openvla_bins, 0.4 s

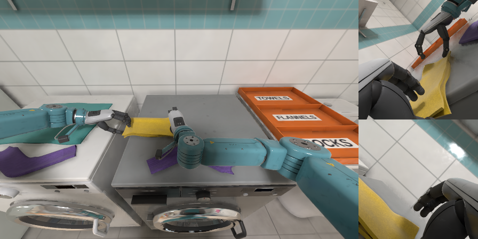R -26 17 519, -12 18 98, -15 -98 16, 57, tips 14 10 124, 21 83 125, 4 83 126. L -247 37 527, 50 53 69, -80 59 12, 40, tips 15 -19 124, 21 -74 125, 4 -75 125. Base. Head 0 40. Camera 391, 0 -76 -65

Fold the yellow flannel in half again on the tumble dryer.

128 128 128 128 128 128 163 129 129 128 128 128 128 128 128 128 123 126 130 128 134 133 107 128 128 128 128 128 128 128 128 128 128 128 128 128 128
